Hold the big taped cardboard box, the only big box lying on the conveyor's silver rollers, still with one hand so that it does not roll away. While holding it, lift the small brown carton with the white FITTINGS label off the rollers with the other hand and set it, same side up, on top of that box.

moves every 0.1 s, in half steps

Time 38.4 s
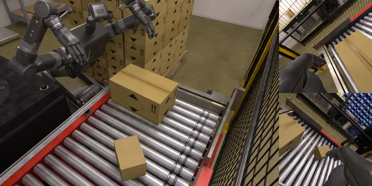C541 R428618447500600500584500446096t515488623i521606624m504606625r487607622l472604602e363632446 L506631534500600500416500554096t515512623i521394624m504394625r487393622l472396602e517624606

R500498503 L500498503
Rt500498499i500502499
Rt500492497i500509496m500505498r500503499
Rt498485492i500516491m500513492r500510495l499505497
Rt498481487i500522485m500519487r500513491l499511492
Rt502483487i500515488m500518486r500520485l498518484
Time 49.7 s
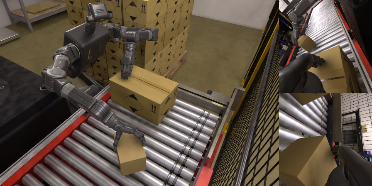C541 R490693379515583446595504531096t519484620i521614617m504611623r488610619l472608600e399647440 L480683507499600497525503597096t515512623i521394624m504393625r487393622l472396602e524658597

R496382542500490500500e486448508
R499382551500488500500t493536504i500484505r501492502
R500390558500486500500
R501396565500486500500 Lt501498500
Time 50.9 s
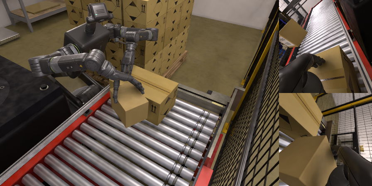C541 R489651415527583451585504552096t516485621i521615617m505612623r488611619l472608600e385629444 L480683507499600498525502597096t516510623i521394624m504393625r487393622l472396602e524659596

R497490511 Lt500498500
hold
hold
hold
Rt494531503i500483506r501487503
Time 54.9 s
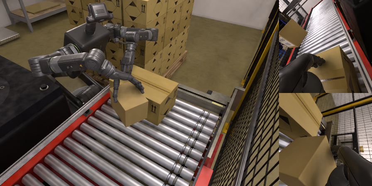C541 R489651416527583451585504553096t517484621i522614618m505611623r489610620l472608600e385629444 L480682507500600497525503597096t516510623i521394624m504394626r487393622l472396602e524659596

Lt499498500
Rt494531504i501484505m497481502r501489503
Lm499503501
hold
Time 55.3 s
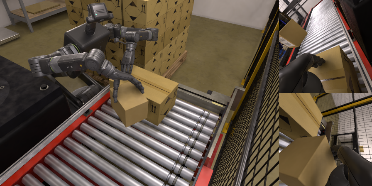C541 R489651416527583451585504553096t516483621i522614618m505611623r488610620l472608600e385629444 L480682507500600497525503597096t515509622i521394624m504394625r487393622l472396602e524659596

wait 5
Lt500499501
hold
hold
hold
Lm499503501
hold
R503492511
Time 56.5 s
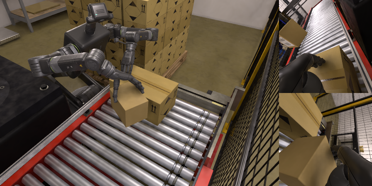C541 R489651416527583451585504553096t516483621i522614618m505611623r488610620l472608600e385629444 L480682507500600498525502597096t515509623i521394624m504394625r487393622l472396602e524659596

R512494530500494500500
R524494554499490499500i501486505m498480502
R535492577499484499500
R540490589499482499500 Lm500502501
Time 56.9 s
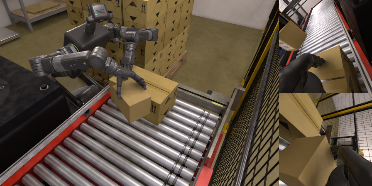C541 R493651424530582452582503558096t516483621i522614618m505611623r488610620l472608600e387629444 L480682507500600498525502597096t515509623i521394624m504394625r487393622l472396602e524659596

R546490597500480500500
R548492600501480499500
R550492602501480499500e544484511
R548494600499480499500
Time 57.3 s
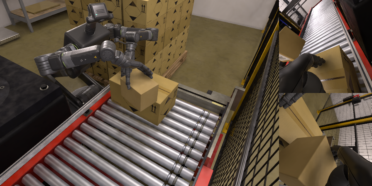C541 R502651443537582457573503568096t516483621i522614618m505611623r488610620l472608600e394627446 L480682507500600498525502597096t516508623i521394624m504394625r487393622l472396602e524658596

R548494606499480499500e549482517
R547496604499478499500
R545500603500478497500e552488517 Lm499503501
R541500596500482497500
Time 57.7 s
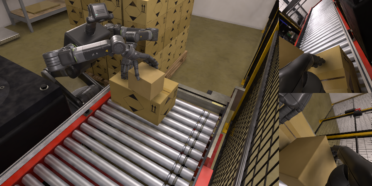C541 R512651463543582462563503578096t516484621i522614618m505611623r488610620l472608600e403624449 L480682507500600498525502597096t516508623i521394624m504394625r487393622l472396602e524658596

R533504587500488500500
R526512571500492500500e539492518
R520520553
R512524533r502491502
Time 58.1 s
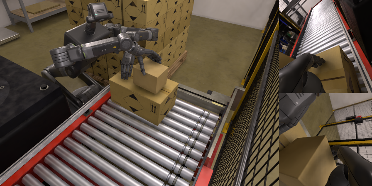C541 R517654477546582464558503582096t516484621i522614618m505611623r488610620l472608600e410622452 L480682507500600498525502597096t515508623i521394624m504393625r487393622l472396602e524659596

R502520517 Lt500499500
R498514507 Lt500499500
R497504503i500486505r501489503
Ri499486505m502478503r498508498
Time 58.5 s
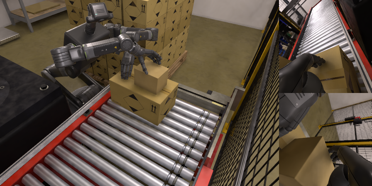C541 R519656480548580465558502582096t507488621i523612619m501608623r490601622l472608600e410622453 L480683507500600498525502597096t515508623i521394624m503393625r487393622l472396602e524659596

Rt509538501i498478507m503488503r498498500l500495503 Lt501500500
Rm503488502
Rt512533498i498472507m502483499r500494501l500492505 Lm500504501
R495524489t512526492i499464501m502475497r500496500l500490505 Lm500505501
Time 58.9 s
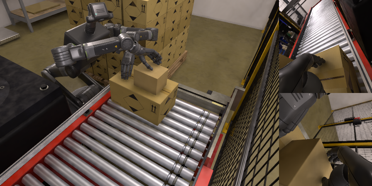C541 R519655482549580465557501582051t505532622i521601625m503595626r488599623l472603603e411622453 L480683508500600498525502597096t515507623i521394624m504392625r487393622l472396602e524659596

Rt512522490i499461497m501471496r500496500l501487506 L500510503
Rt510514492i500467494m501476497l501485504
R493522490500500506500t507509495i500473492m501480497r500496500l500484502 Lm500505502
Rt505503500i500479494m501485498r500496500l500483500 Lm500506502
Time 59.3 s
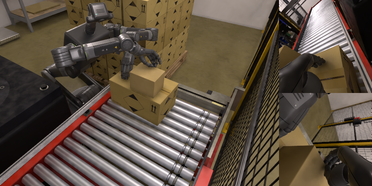C541 R519656481548580465557501582000t515558610i521567624m504566622r488595622l473584609e411622453 L480683507500600498525502597096t516508623i521394624m504392625r487393622l472396602e524659596

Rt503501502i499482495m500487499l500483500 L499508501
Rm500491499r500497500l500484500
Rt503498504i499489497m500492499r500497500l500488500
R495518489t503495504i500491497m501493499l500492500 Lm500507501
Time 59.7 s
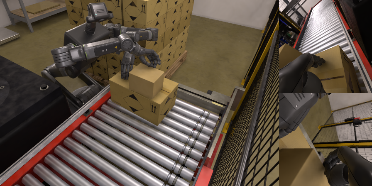C541 R519656481548580465557501582000t514558612i520561623m503559623r488590622l472564609e411622452 L480683507500600498525502597096t516508623i521394624m504393625r487393622l472396602e524659596

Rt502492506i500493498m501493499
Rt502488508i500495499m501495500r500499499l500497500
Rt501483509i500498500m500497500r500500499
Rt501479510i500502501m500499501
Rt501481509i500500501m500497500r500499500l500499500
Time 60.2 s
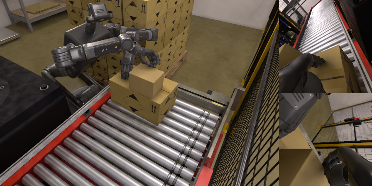C541 R519655481548580465557501582000t515557614i521562624m504558625r488589621l472559609e411622452 L480683507500600498525502597096t516508623i521394624m504393625r487393622l472396602e524659596

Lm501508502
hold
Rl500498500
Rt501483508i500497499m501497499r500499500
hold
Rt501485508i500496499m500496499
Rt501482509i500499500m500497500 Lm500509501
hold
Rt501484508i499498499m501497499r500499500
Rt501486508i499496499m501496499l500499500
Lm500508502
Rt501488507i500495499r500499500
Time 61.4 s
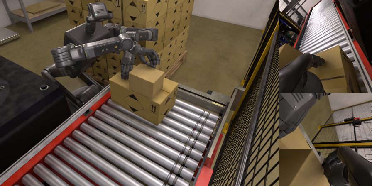C541 R519655481548580465557501582000t515557615i521561625m504557626r488586622l472555609e411622453 L480683507500600498525502597096t516508623i521394624m504394625r487393622l472396602e524659596

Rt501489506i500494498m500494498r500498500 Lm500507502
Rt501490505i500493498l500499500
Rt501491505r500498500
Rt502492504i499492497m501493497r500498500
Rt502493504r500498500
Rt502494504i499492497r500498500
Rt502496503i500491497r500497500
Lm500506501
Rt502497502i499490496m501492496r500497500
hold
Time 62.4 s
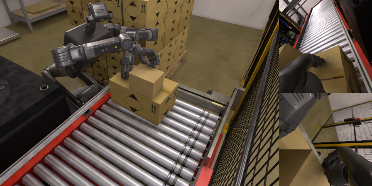C541 R519655481549580465557501582000t515557615i521559625m504556626r488580622l472555609e411622453 L480683507500600498525502597096t516508623i521394624m504394625r487393622l472396602e524659596

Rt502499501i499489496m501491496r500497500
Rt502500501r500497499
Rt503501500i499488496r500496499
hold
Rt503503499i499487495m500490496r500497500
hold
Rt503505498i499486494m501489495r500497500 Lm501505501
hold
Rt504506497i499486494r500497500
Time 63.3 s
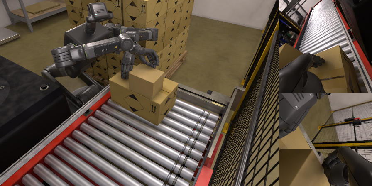C541 R519655481549580465557501582000t515557615i521558624m504556625r488572621l472555609e411622453 L481683507500600498525502597096t516508623i521394624m504394625r487393622l472396602e524659596

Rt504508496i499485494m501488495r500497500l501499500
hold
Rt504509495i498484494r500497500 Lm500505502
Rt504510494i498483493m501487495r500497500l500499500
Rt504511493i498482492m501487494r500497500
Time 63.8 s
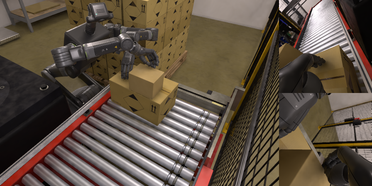C541 R519655481549580465557501582000t514558615i521558624m504555625r488568621l473553609e411622453 L481683508500600498525502597096t516508623i521394624m504394626r487393622l472396602e524659596

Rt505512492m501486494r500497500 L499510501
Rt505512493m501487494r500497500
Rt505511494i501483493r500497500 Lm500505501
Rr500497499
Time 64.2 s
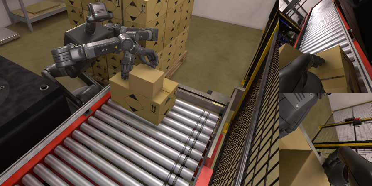C541 R519655481549580465557501582000t513558615i519557624m503555625r488565621l473553609e411622452 L481683508500600498525502597096t516508623i521394624m504394626r487393622l472396602e524659596

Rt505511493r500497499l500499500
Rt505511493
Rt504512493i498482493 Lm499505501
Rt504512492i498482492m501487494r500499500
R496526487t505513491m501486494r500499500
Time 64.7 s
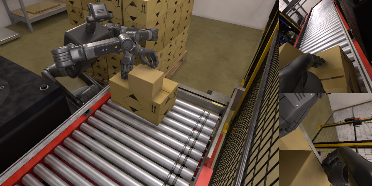C541 R519656481548580465557502582000t515560615i524552623m503550623r488562620l472552609e411622452 L480683507500600498525502597096t516508623i521394624m504394625r487393622l472396602e524659596

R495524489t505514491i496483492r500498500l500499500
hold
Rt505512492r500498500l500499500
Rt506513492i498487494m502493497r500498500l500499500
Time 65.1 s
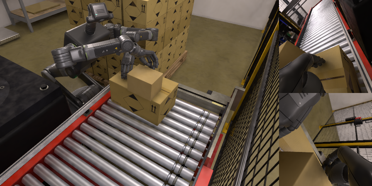C541 R519657480548581465557502582000t513562614i521549622m503547622r488561620l472551609e411623452 L480683507500600498525502597096t516508623i521394624m504394625r487393622l472396602e524659596

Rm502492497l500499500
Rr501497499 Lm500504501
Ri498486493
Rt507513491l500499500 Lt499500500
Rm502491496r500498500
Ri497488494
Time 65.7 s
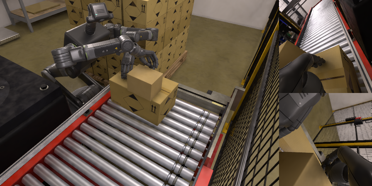C541 R519657480548581465557502582000t514564613i523547621m503546623r488559620l472550609e411623452 L480683507500600498525502597096t516508623i521394624m504394625r487393622l472396602e524659596

hold
Rm499491495r500498500 Lm500503501
hold
Rr500498500
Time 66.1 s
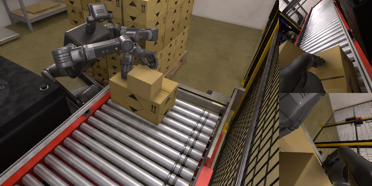C541 R519658480547581465557502582000t513565613i521547621m504545623r488556620l472549609e411623452 L480683507500600498525502597096t516508623i521394624m504394625r487393622l472396602e524659596

Ri498488494r500498500 Lm499503501
Rt507511493
Rr500498499
Rr500498499
hold
Ri498488494
Rm502492496
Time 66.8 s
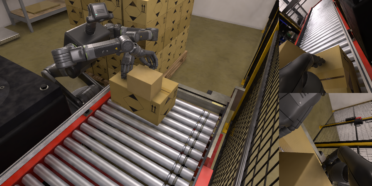C541 R519658480547581465557502582000t513566613i522546621m503544623r488554619l472549609e411623452 L480683507500600498525502597096t516508623i521394624m504394625r487393622l472396602e524659596

Rt506511492i498488494
hold
Lm500502501
Rm501491495
hold
hold
hold
hold
Rt505510493
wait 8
Lm499501502
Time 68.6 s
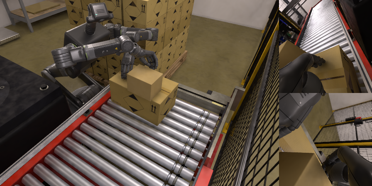C541 R519658480547581465557502582000t514566613i521547622m504545624r488553619l472549609e411623452 L480683507500600498525502597096t516508623i521394624m504394625r487393622l472396602e524659596

hold
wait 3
Lm499501500
hold
hold
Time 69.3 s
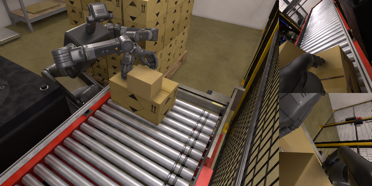C541 R519658480547581465557502582000t514566613i521547622m504545624r488553619l472549609e411623452 L480683508500600498525502597096t515508623i521394624m504394626r487393622l472396602e524659596

hold
hold
hold
hold
Lt501500500
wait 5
Lm500501500
hold
hold
hold
Lm499501501
hold
hold
Lm499501502
hold
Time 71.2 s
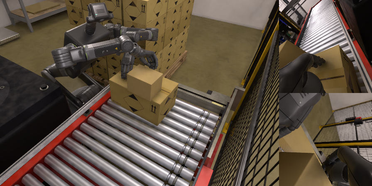C541 R519658480547581465557502582000t514566613i521547622m504545624r488553619l472549609e411623452 L481683508500600498525502597096t516508623i521394624m504394625r487393622l472396602e524659596

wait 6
Lm499501500
hold
hold
hold
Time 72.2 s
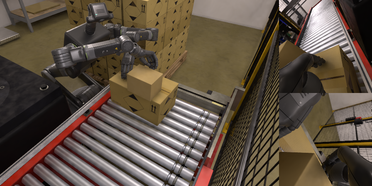C541 R519658480547581465557502582000t514566613i521547622m505545624r488553619l472549609e411623452 L481683508500600498525502597096t516508623i521394624m504393625r487393622l472396602e524659596

hold
hold
Lt500499500
hold
hold
hold
hold
hold
Lm500502501
hold
hold
Lm499502502
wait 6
Lm499502500
hold
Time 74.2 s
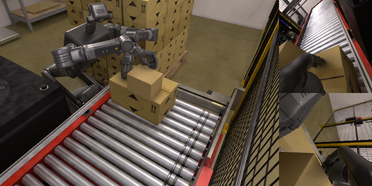C541 R519658480547581465557502582000t514566613i521547622m505545624r488553619l472549609e411623452 L481683508500600498525502597096t516508623i521394624m504394625r487393622l472396602e524659596

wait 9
Lm500502502
hold
hold
hold
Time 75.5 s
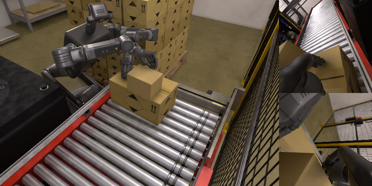C541 R519658480547581465557502582000t514566613i521547622m505545624r488553619l472549609e411623452 L481682508500600498525502597096t516508623i521394624m504394626r487393622l472396602e524659596

hold
Lm499502501
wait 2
R496498496 Lm499502500
R497486497t505509494i498488494m501492495r500500501l500501500
R499474499t502487508i500508502m499514503r499519504l493517503
R497466500500500503500t500440514i502543504m498548503r499554499l491549496e507486510 Lt500499500
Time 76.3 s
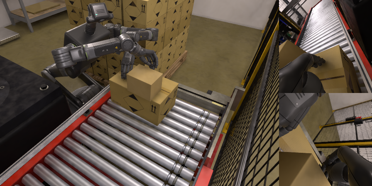C541 R519655480547581465557503582000t513565613i521547622m503545623r487557621l470553610e411622453 L480683507500600498525502597096t516509623i521394624m504394625r487393622l472396602e524659596

R494460497t502402497i501575491m499578491r498568488l497569477
R490460493500500503500t501404493i501572486m500571485r501556481l503555474
R484472480t500447482i498543482m502537484l506528479 L499510501
R478484468t499481487i498517489m502513491r502511492l503509490
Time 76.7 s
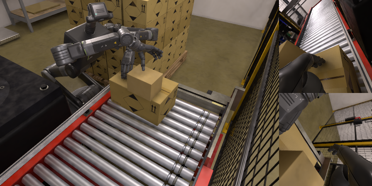C541 R517648478546582465557503582096t515470613i523623612m503624613r487627607l468621588e410620454 L480683507500600498525502597096t515509622i521394624m504394625r487393622l472396602e524658596

R474494464501500501500t501493494m501507495
R473498468e478508488 Lm500501502
R475500471t501499499r500501500
R478500474
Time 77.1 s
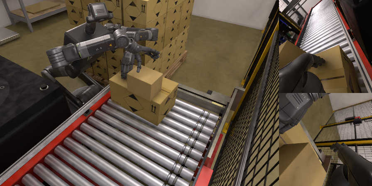C541 R513648472545582465557503582096t515463607i521630607m504630608r488631604l469624584e405622451 L480683507500600498525502597096t516509622i521394624m504394625r487393622l472396602e524659596

R481498477500500503500
R482500481
R486500486
R490500490
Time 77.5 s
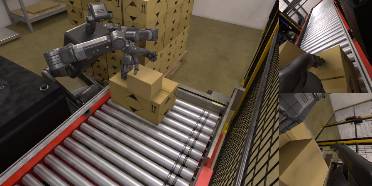C541 R509648467544583465557504582096t515463607i521630607m504630608r488631605l469624584e403623449 L480682507500600497525503597096t516509622i521394624m504395626r487393622l472396602e524659596

R494498494 Lm499500500
hold
Lm499499500
hold
